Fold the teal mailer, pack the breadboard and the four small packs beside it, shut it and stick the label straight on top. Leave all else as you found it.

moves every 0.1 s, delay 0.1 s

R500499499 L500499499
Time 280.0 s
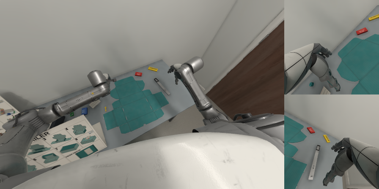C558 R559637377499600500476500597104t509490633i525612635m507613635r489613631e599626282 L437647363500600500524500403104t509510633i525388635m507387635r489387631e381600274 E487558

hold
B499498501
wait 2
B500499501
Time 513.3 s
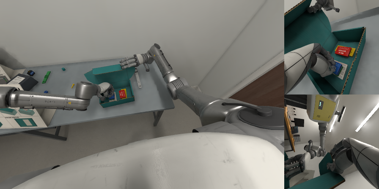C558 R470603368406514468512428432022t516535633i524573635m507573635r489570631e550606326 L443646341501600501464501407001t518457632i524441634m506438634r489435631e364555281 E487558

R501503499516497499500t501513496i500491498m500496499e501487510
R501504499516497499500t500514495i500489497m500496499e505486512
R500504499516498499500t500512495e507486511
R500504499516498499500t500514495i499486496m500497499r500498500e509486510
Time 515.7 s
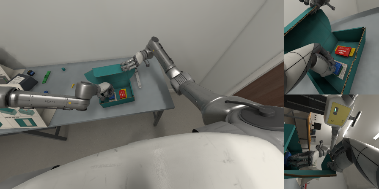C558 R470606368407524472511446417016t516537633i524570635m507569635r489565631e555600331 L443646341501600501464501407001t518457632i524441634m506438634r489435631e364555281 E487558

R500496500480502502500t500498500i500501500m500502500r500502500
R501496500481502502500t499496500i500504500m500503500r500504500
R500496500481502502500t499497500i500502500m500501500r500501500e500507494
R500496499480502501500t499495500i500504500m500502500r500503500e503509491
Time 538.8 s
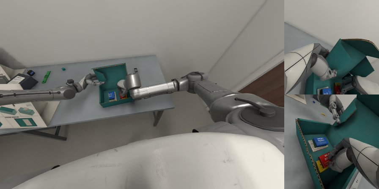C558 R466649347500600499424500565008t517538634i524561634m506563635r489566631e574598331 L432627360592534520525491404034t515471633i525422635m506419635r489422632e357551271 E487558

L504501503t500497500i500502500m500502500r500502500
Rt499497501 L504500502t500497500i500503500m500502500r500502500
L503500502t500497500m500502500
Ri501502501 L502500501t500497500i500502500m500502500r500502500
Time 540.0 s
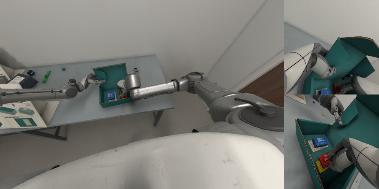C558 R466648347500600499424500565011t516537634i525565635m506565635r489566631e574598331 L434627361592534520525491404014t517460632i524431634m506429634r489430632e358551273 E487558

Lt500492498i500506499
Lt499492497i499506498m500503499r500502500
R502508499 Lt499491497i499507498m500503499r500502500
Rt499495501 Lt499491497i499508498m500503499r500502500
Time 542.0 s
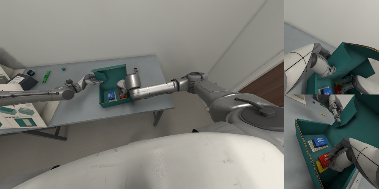C558 R465648347500600499424500565011t516537634i524565635m506564635r489566631e574598331 L430627359592534520525491404012t517460632i525432635m507431634r489431632e356551269 E487558

L494499498t498509501i500495501m500496501r500495500
Rt499494501 L494499498t498510501i500496501m500496501r500495500
L493499498t498514500i500493500m500492500r500493500
L492499498t499509500i500497500m500497500r500498500
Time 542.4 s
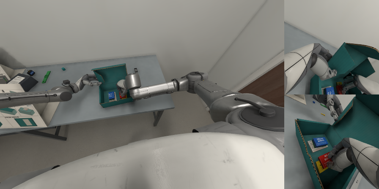C558 R466648347500600499424500565011t516537634i524564635m506564635r489566631e574598331 L427626358592534520525491404031t515472634i525424635m507425635r489425631e355551266 E487558

L491499497t499508500i500496500m500496500r500497500
Ri501501500 L491499497t500502500i500496500m500496500r500496500
L491499497t500502500i500493500m500492500r500493500
L493499498t499504500i500491500m500491500r500491500
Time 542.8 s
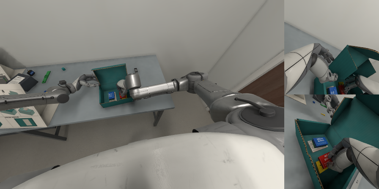C558 R466648347500600499424500565011t516537634i525564635m506564635r489566631e574598331 L423626357592534520525491404048t513483634i525418635m507419635r489419631e354551263 E487558

Lt499507500i500491500m500491500r500491500
L493497499t500502500i500498500m500498500r500498500
Rt499494502i500500501 L479495497t500502500i500498500m500499500r500498500e497492494
L476494496i500501500m500501500
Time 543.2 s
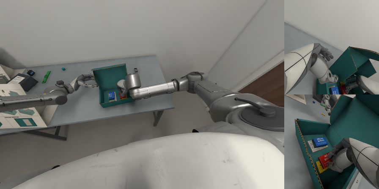C558 R466648347500600499424500565012t516537634i525565635m506564635r489566631e574598331 L420626356592534520525491404063t512488634i525409635m507409635r489410631e353550262 E487558

L487496497
hold
Ri500501500
hold
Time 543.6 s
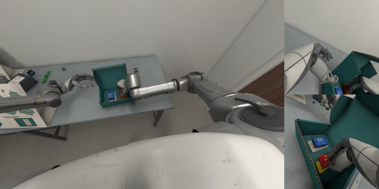C558 R466648347500600500424500565011t516537635i525564636m506564635r489566631e574598331 L413624355592534520525491404063t512489634i525410635m507410635r489409631e352548260 E487558

Ri499502500 L501500500
R503504499 L501500499t500498500i500502500m500501500r500502500
R503486499 L504500491504502502500t501495500i500505500m500505500r500505500
R502464499t499492501i500502500m500502500r500501500e500481511 L507499482509504505500t500492500i500504500m500502500r500506500
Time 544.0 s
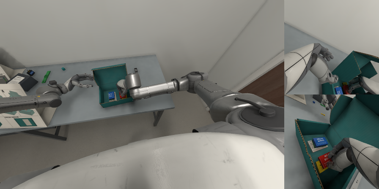C558 R466648346500600499424501565013t516536635i524565636m506564635r489566631e574597331 L413624355592534520524491403061t512488634i525411635m507410635r489410631e352548259 E487558

R501451495500501501500t500499500e498476514 L508499477511505506500t500499500i500501500r500501500
R501454489500502500500t501504499i501500500m500501500e495480512 L507500477510506505500t500498500i500502500m500502500r500502500
R500464481501504500500t500501499i501502500m500503500r500503500e491489508 L507502480510507505500t501497500i500505500m500505500r500505500
R499472476501505500500t500502499i501500500m500501500r500501500 L507502483511507506500t501495500i500506500m500507500r500507500
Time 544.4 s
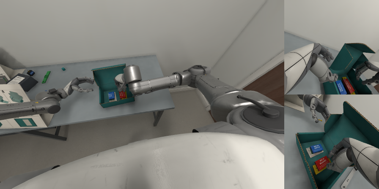C558 R466630344499600500426500567017t516533635i525567636m506566635r489567631e574591335 L416625346590539518517508402053t513483634i525415635m507414635r489415631e351549254 E487558

R499475476500506500500t500497499i500503500m500504500r500504500 L508504484512508506500t501493500i500505500m500509500
R499473479500506500500t500500499i500501500m500501500r500501500 L508504485512509506500t501496500i500506500m500505500r500505500
R498470482501506500500t499496500i500504500m500504500r500504500 L509505485513509506500t501494500m500504500r500505500
R497468486501506500500t500498500i500502500m500501500r500501500 L509506486513509506500i500505500m500504500r500505500
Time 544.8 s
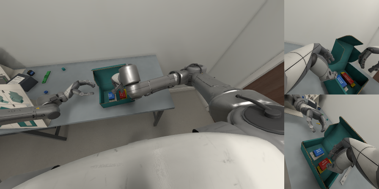C558 R465619335498600501432498573021t516532634i525569636m506569635r489570631e569589337 L419627339588545515504526403038t514476634i525423635m507423635r489422631e350551252 E487558

R496467489500506500500t499495500i500505500m500504500r500504500 L507505489512509506500i500505500m500504500r500505500
R495466492500506500500t500499500i500501500m500501500r500501500e477483510 L506504491511508506500t500497500i500505500m500504500r500505500
R495466494500505499500t499496500i500504500m500504500r500504500 L506504492511508505500i500505500m500504500r500505500
R495466497501505499500t500499500i500501500m500502500r500502500 L506503493512508505500t500497500i500505500m500504500r500504500
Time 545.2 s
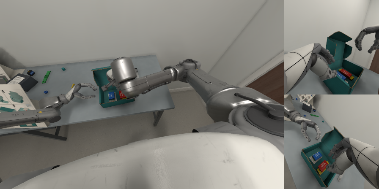C558 R463606331498600501439498579028t515528634i525573636m507572635r489573631e560585340 L421630335585550513489542410027t515472634i525429635m507428635r489429631e351554252 E487558

R494467499501505500500t499496500i500504500m500505500r500505500e482469513 L506502493512508506500t500497500m500504500
R494469502500505500500t500499500i500501500m500501500r500501500e488455516 L505501494513508506500t501497500i500503500m500504500r500502500
R493472507500505500500t499496500i500504500m500504500r500504500e492452515 L505501494513509506500t501496500
R493475511500506500500t500499500i500501500m500501500r500501500e493458511 L504501495514510506500m500502500r500502500
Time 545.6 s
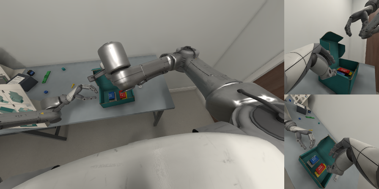C558 R460593331498600502445497584035t514525634i525576636m507576635r489577631e552572345 L423631332582555513474556421019t515468634i525434635m507433635r489433631e351556253 E487558

R492480515501505501500t499496500i500504500m500504500r500504500e496463508 L504501496514510506500t501497500
R490483520501505501500t500499500i500501500m500501500r500501500e497466506 L504500496514510506500t500496499i500504499m500501500
R488487527501506501500t499496500i500504500m500504500r500504500e494477503 L504500496515510506500t500500501i500501500
R484490533501506501500t499493500i500506500m500506500r500506500e491486501 L503500496515509506500t500501500
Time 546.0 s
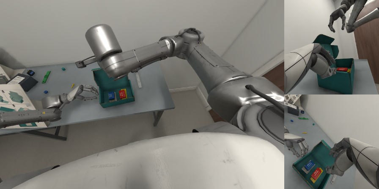C558 R455585339498600503452496588041t514522634i525579636m507580635r489580631e550555349 L424632331579560513458568440012t516464634i525436635m507434635r489434631e352557255 E487558

R481493540501507501500t498490500i499509500m500509500r500509500 L503500497514509506500t500494498i500503499m500502499
R481498542501507501500t498490500i499510500m500510500r500510500 L502499497513509506500t500499500i500499500m500501500
R488511530501505501500t498490500i500511500m500511500r500511500 L502499497513509505500t500499500i500501500
R495524514t498490500i500511500m500511500r500511500 L503499497513509505500t500496499i500502499
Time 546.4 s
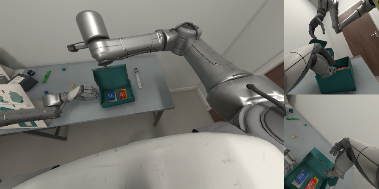C558 R447583356498600504461496592064t512511634i525591636m507591635r489592631e545551349 L424633330575564516445574461010t516463633i525437635m507436635r489434631e353558257 E487558

R500531503t498489500i500511500m500510500r500510500 L504498497513509506500t501490497i499506498m500502499e503499509
R502531499t498489500i500510500m500510500r500510500 L503498497512508505500t500492498i499504499e503498509
R501520498t498489499i500509500m500510500r500510500 L502499498508505503500t500497499i500501500
Rm500508500r500508500 Lt498508503i501494502m500498501
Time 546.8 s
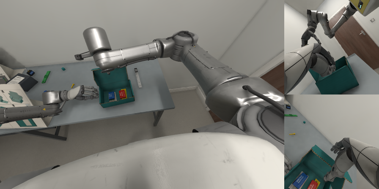C558 R447595358498600504462495592093t510496634i525606636m507605636r489606632e545557348 L425632329572566519436575482000t518455631i524441634m507437634r489434631e354557260 E487558

Ri500504499
Rt500499500
R502499499t500499500
Lt500501500
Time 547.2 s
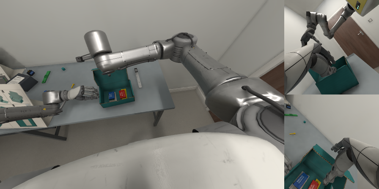C558 R446596357498600505462495592103t509491633i525609636m507611635r489612632e545559348 L425632329572566519436575483011t516463634i525436635m507435635r489434631e354557260 E487558

L502499499
R502499499 L502499499
hold
hold
hold
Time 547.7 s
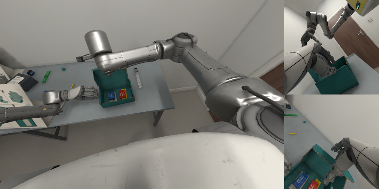C558 R446596357498600504462495592103t509491633i525608636m507611635r489612632e545559348 L425632329572566519436575483012t516463634i525435635m507435635r489434631e354557260 E487558

L501509499
L501519499
R501499500 L501520498
R501502500 L501514499
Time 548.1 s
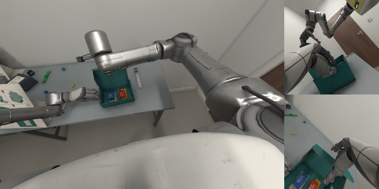C558 R446596358498600504462495592103t509491633i525608636m507611635r489612632e545559348 L425638329572566519436575483012t516463634i525435635m507435635r489434631e355560261 E487558

R501517497e501509498 L501506499
R502533493e502519496 L502504499m499503500
R505529484e503519496 Li500503499
R508514474e502514497 Lm500505500
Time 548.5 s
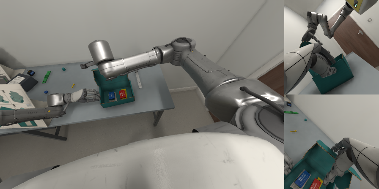C558 R447605356498600504462495592103t509491633i525608636m507611635r489612632e546563347 L425640329573566520437575483014t516463634i525433636m507432635r489434631e356563262 E487558

R510505466e499511497 Lm500506499
R511505462i500503499e498510497 Li499504499
R511508461499500500500i500503499e497512496 Lm499507499
R510513462e496515495
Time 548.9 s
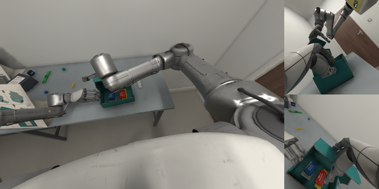C558 R450608342497600505462494592104t509491633i525611635m507611635r489612632e546568346 L425640329573566520437576483014t516463634i525434636m507432636r489434631e356563262 E487558

R510517465e495517494 Lm500508499
R509519469e495517494 Li500504499
R505512481i501500500 Lm500508498
Lm499509498
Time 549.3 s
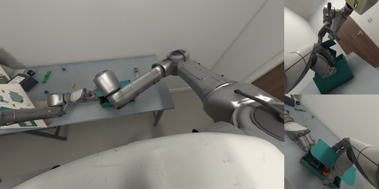C558 R454615328497600505462495592104t509491633i525613635m507612635r489612632e544575344 L425639329573565520437576483013t516463634i525436635m507433636r489434631e355563262 E487558

Ri501499500
Lm499509497
R501500500499500499500 L502505499499500502500m500509497
R498503506493500497500 Li499502500m500510497
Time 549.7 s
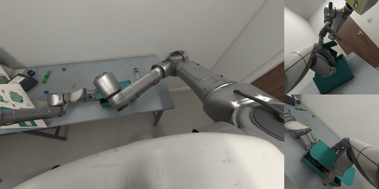C558 R454615328497600504462495592104t509491633i525611635m507612635r489612632e544576343 L425639329573565520437576483012t516463634i525436635m506434636r489434631e355563262 E487558

R495507513487499495500i500500499
R494508519484500494500i500502499 Li499501500
R495508520485500494500i500504498 Lm499511496
R496509519488500496500i501506497 Li500501499
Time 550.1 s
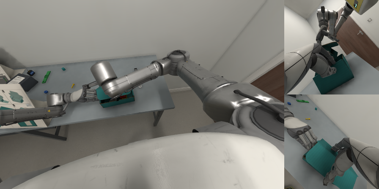C558 R452618333505599486462515591103t509491633i525608636m507611635r489612632e544575344 L425639329573566520437575483012t516463634i524436636m507433636r489434631e355563262 E487558

R497513518493500498500i501507497
R498518516502500501500i501507497 L502505500m500512495
R498522512510500504500i501507497e504509497
R500522507514500506500t500503501i500507497
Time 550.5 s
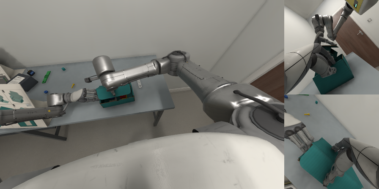C558 R450624340507598481462520591104t509488633i525612635m507611635r489612632e544576344 L425639329573566519437576484012t516463634i524436635m506434636r489434631e355563262 E487558

R501520503515500506500i500506497 Lm500512495
R502518498512500505500t501505502i499500500
R503515495509500504500i500498501 Li501500500m499513495
R502511496t501507502i500498501
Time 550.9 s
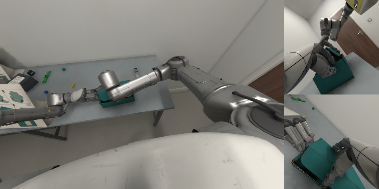C558 R450632341500600500462500592104t508487632i525614634m507613635r489612632e546581342 L425639330573566520436575483012t516463634i525436635m507434635r489434631e355563262 E487558

R501507498501500501500t501507502i500497501
Rt501506502i500496501m500497501 Li500499501
Rt501506502i500495502 Lm500513495
Ri500494502m500496501
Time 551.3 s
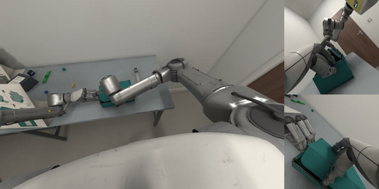C558 R450633341498600504462496592104t509489633i525615634m506614634r489612632e546584341 L424639330573566519437575483012t516463634i525436635m506434636r489434631e355563263 E487558

Rt501507502 Lm500514495
R502503499t501508502i500493502m500495501
R503498491494500498500i500493502 Lm499514494
R505492481490500496500t501507502i500492503m500494502 Li499499500
R507491473494499498500i500491503m500492502e497498500 Lm498515494
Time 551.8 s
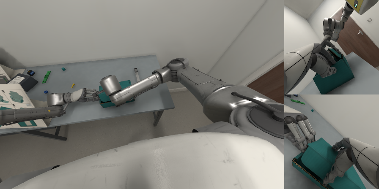C558 R450633340498600502462498593104t509492633i525615634m506615634r489612632e547584341 L425639330573566519437576483012t516463634i525436636m507434636r489434631e355563262 E487558

R509493469500499500500i500489503e497502498
R510496468504500502500t500498500m500491502e496507496
R509499469505500502500t499495499m500492501 Lm500516493
R506501479503499501500t499495499
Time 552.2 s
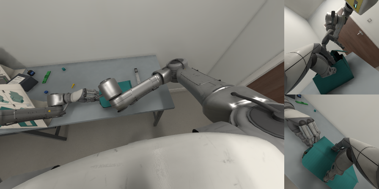C558 R453629329498600502462498593099t510496635i525609636m506612636r489612632e546585340 L425639329573565519437576484013t516463634i524435636m506434636r489434631e355563262 E487558

Li501500500
Ri501500500m501498500
Ri501501500m501499500 Lm498515493
Ri501502499m501500500 Li500501500
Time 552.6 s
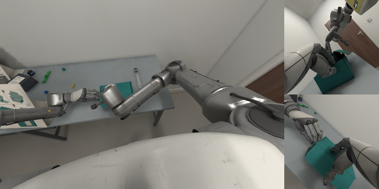C558 R454629324497600505462494592100t509491633i524606637m506608636r489612632e545586339 L425639329573565520437576484012t516463634i525435636m507435636r489434631e355563262 E487558

Ri501502499m501501500
R503494500499502499500i501502499
R507481505498507499500m500501500e498491504
R509469510498509500500i501505498m499502500e498474512 Li500501499
